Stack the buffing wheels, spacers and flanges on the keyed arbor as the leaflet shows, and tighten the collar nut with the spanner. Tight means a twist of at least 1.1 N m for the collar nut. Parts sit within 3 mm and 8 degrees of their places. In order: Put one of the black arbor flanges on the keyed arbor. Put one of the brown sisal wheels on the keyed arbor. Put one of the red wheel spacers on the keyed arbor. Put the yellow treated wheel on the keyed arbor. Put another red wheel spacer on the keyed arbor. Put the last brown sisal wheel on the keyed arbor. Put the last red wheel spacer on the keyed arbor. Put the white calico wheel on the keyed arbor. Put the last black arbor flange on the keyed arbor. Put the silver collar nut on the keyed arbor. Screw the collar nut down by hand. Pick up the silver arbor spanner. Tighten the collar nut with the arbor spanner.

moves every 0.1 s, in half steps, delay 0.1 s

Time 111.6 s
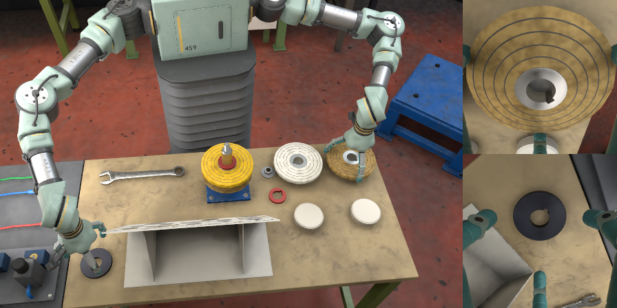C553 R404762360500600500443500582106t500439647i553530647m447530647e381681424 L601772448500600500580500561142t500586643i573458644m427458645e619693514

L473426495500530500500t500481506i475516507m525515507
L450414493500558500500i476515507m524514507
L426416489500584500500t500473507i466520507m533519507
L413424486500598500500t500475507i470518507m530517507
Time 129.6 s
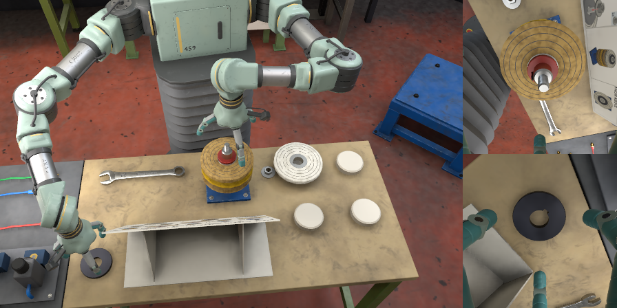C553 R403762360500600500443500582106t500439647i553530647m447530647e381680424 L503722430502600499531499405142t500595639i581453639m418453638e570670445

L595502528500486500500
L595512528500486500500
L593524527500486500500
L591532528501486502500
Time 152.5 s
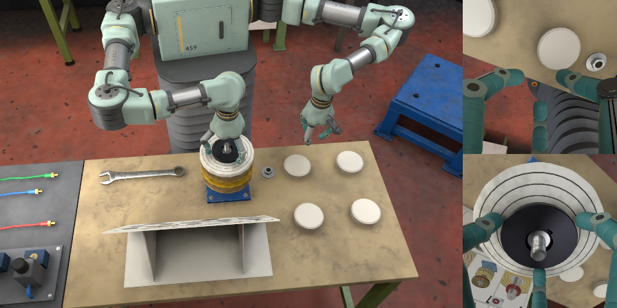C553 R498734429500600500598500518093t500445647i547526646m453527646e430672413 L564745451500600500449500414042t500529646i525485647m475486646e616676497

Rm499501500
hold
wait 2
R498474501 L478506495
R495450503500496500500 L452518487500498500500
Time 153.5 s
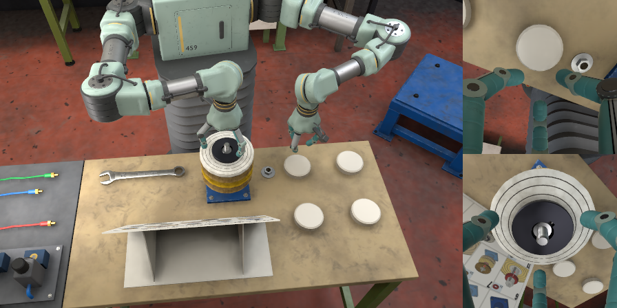C553 R495724429500600499595501530100t500442647i550529646m450529646e428665414 L552751446500600500451500413042t500529646i525485647m475486646e611680486

R427480506501400502500 L382550466498492501500
R426490508501396502500 L411536476
R429496509501394502500 L447520487
R429500509501392502500
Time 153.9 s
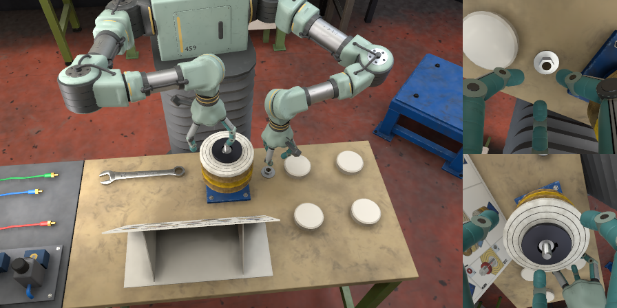C553 R484721430500600499567501574100t500442647i550529646m450529646e418659415 L534759441500600500454500411042t500529646i525485647m475486646e599688468

R429506509501392502500
R428510508501392502500
R428516508500392500500
R430520507500392500500
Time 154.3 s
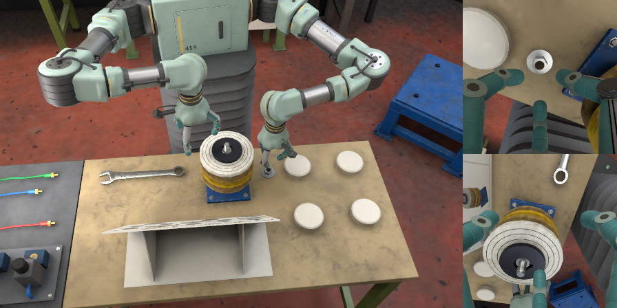C553 R472722431499600499507501600100t500442647i550529646m450529646e404655418 L532760440500600500455499411042t500529646i525485647m475486646e596690466

R430526507501394502500
R433528508499394503500
R435532507499394503500
R439536507499392503500
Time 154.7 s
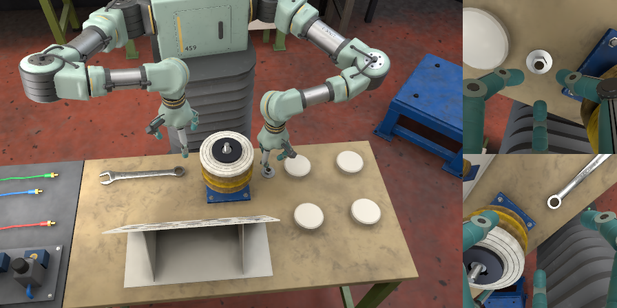C553 R463726431500600498458501591100t500442647i550529646m450529646e396655420 L532760440500600500455499411042t500529646i525485647m475486646e596690466

R441540506501392502500e448502520
R444542507501392502500
R445544506501392502500
R446546508499394503500
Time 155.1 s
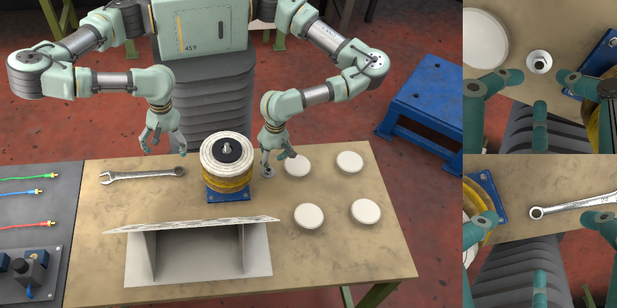C553 R453733432500600498415501553100t500442647i550529646m450529646e388656423 L532760440500600500455499411042t500529646i525485647m475486646e597689466

R448548507499394503500
R450550506499394503500
R452550505501392502500
R452552505501392502500e470508516
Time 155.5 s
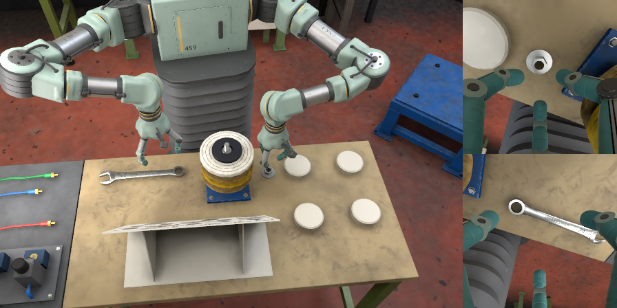C553 R445741432500600497400499498100t500442647i550529646m450529646e381658426 L532760440500600500455499411042t500529646i525485647m475486646e597689466

R453552504499392503500e468514515
R453552504499394503500e466530516
R454552506499394503500e460548519
R454554506499392503500e453558522
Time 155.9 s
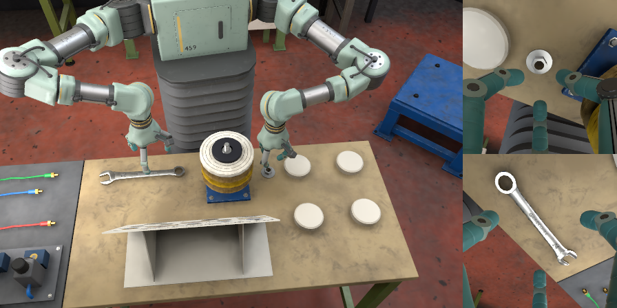C553 R438749433500600497418498443100t500442647i550529646m450529646e375660429 L532760440500600500455499411042t500529646i525485647m475486646e596689466

R454554506499392503500e454554524
R454554506499392503500e457556527
R454552506500394504500e460552528
R457550507500400504500e462546527
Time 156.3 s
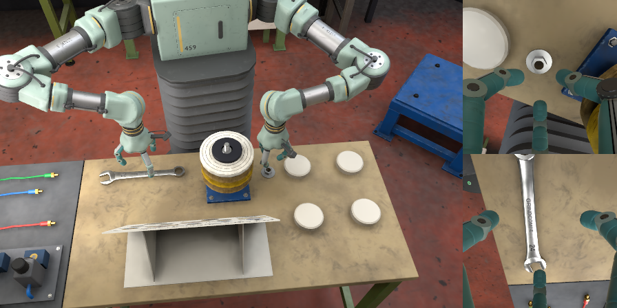C553 R431758433500600497462497407100t500442647i550529646m450529646e368668432 L532760440500600500455499411042t500529646i525485647m475486646e596689466

R465542506499418503500e470542525
R475528503499438503500e477526517
R486518502498462501500e487516510
hold
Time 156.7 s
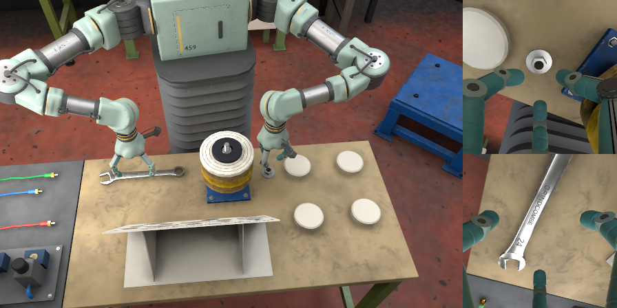C553 R425765434500600497505497400100t500442647i550529646m450529646e362675437 L532760440500600500455499411042t500529646i525485647m475486646e596689466

hold
hold
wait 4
R504496503
hold
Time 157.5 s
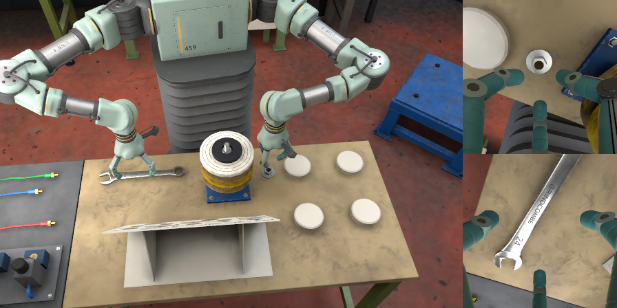C553 R425765434500600496511496401100t500442647i550529646m450529646e362676437 L532760440500600500455499411042t500529646i525485647m475486646e596689466

hold
hold
hold
L499532503
L499566503502502499500
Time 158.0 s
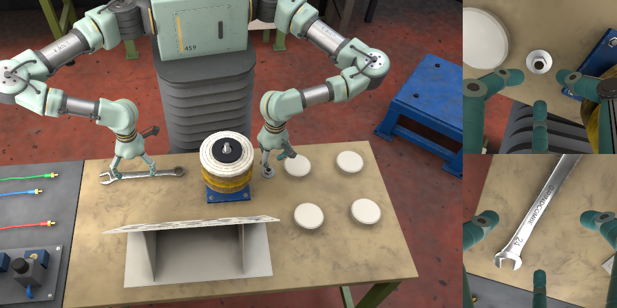C553 R425765434500600496511496401100t500442647i550529646m450529646e362676437 L532760440500600499455499411042t500529646i525485647m475486646e596690466

L499588503
L501586502
L501568502
L502550504
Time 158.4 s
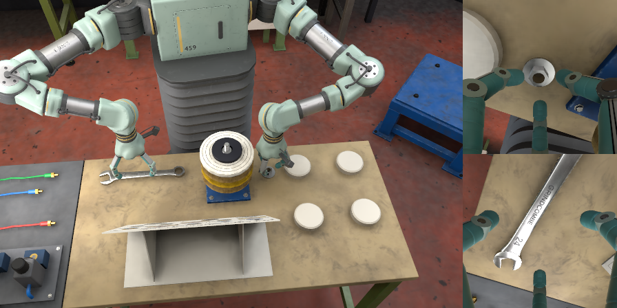C553 R425765434500600496511496401100t500442647i550529646m450529646e362676437 L532773440500600501454501411042t500529646i525485647m475486646e595696466

L499528503
hold
hold
hold
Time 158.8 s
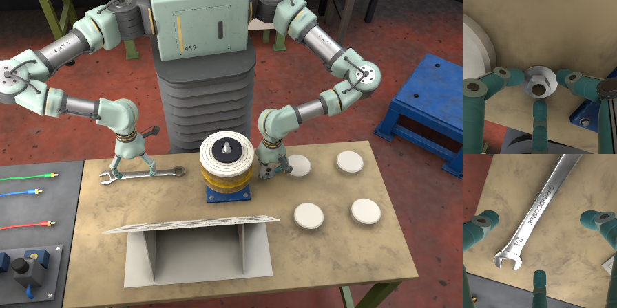C553 R425765434500600496511496401100t500442647i550529646m450529646e362676437 L532778440500600501454501411042t500529646i525485647m475486646e594700467

L501498502
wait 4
L503498501
hold
hold
hold
Lt500497500i496502500m503501500
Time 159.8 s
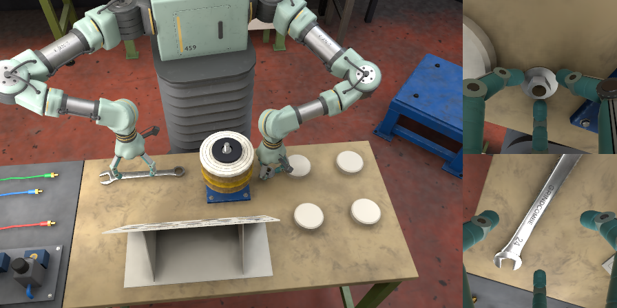C553 R425765434500600496510496401100t500442647i550529646m450529646e362676437 L532778440500600500454500411042t500529646i525485647m475486646e594700467

Lt500489500i490506500m509505500
Li489506500m509505501
Lt500489500i489507499m510506500
Lt500498499i496502498m503502498
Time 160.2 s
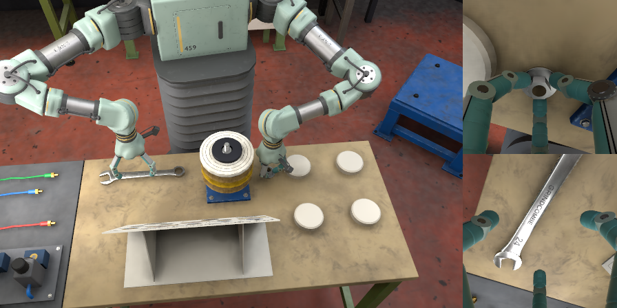C553 R425765434500600496510496401100t500442647i550529646m450529646e362676437 L532778440500600500454500411023t500519646i516490647m482490647e594700467

Lt500492496i488507493m512507493
Lt500483490i477513483m523513484
Lt500477486i471517477m530516478
Li471516478
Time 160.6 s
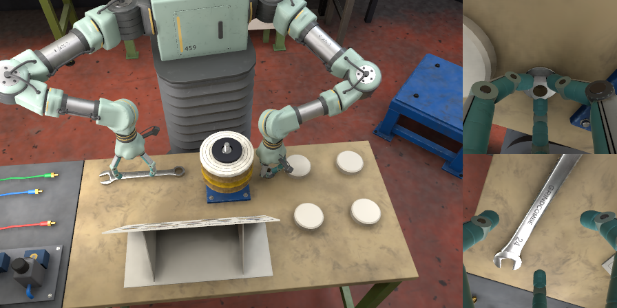C553 R425765434500600496510496401100t500442647i550529646m450529646e362676437 L532778440500600500454500411018t500517645i514492645m484492645e594701467

Li472515479
Lm528515480
Lt500479488
Li472516479
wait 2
L499472503
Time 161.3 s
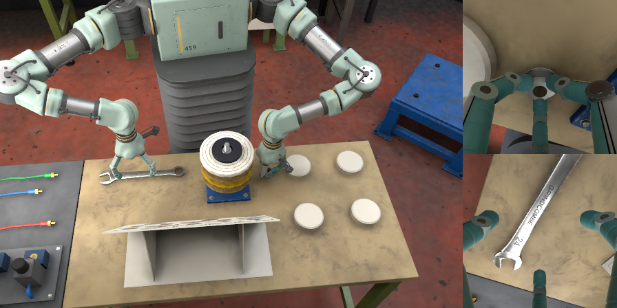C553 R425765434500600496510496401100t500442647i550529646m450529646e362676437 L532778440500600500454500411018t500516645i514492645m484491645e594701467

L499446503500496500500
L498406501500472500500
L496378502500442500500
L494358501500416500500
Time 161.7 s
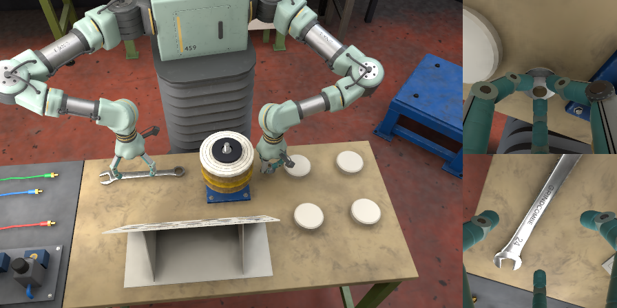C553 R425765434500600496510496401100t500442647i550529646m450529646e362676437 L532770440500600500460500409018t500516645i514492645m484491645e595697466

L491350500500402500500
L489350501500396500500
L488350499500394500500
L484350499500394500500
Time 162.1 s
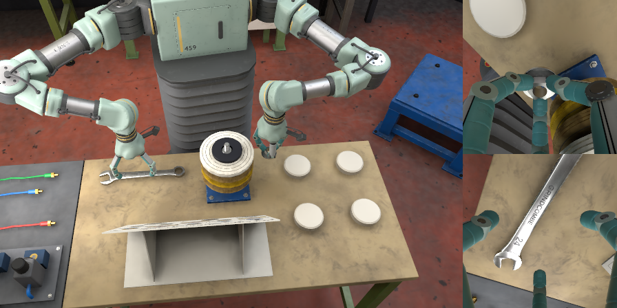C553 R425765434500600496510496401100t500442647i550529646m450529646e362676437 L530747439500600500510500401018t500516645i514492645m484491645e596688465

L480352496503394501500
L463358491503394501500
L444372485503394501500
L414410477500394500500
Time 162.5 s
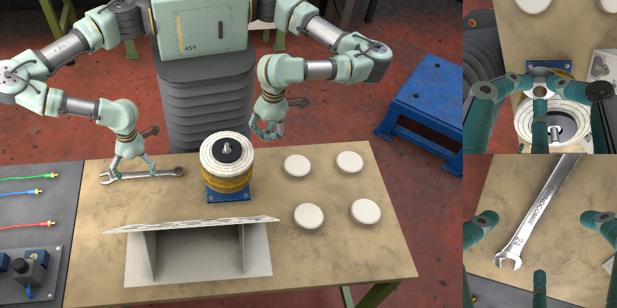C553 R425765434500600496510496401100t500442647i550529646m450529646e362676437 L527724438499600500563500422018t500516645i514492645m484491645e593679461

L390454468500394500500
L375496465500396500500
L375522465500400500500
L395530470500418500500
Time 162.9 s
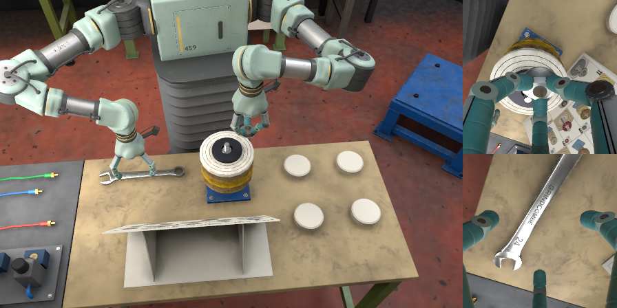C553 R425765434500600496510496401100t500442647i550529646m450529646e362676437 L510717433500600500595500468017t500516645i514492645m484491645e578676450

L424526481500438500500
L457516489500462500500
hold
hold
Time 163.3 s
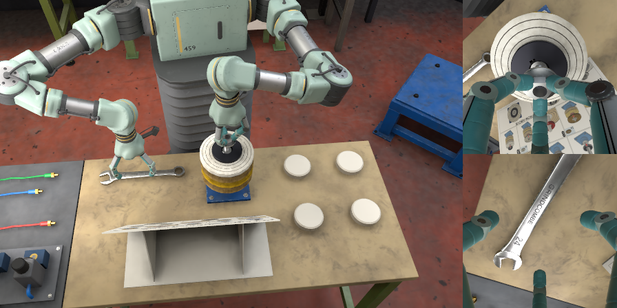C553 R425765434500600496510496401100t500442647i550529646m450529646e362676437 L498721429500600501600500501017t500516645i514492645m484491645e564681443

hold
L501498502499500503500
hold
hold
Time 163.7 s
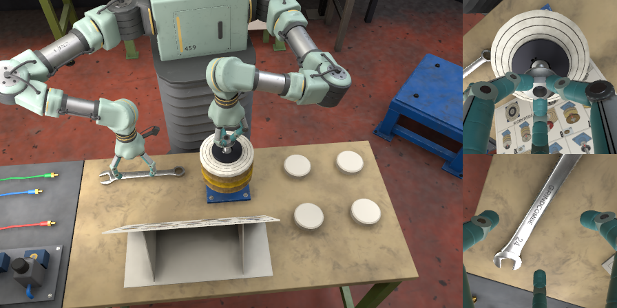C553 R425765434500600496511496401100t500442647i550529646m450529646e362676437 L497721429500600500600500503017t500516645i514492645m484491645e563682442

hold
L503508507
L503516507499500498500
L504524509
L505522506
